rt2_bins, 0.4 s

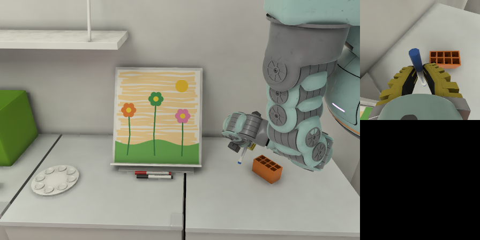R 239 -335 147, -41 -59 -70, -75 65 -10, 13. Camera 461 531 723, 2 -87 -49, -100 -3 0

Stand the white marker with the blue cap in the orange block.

0 69 135 149 96 172 118 224
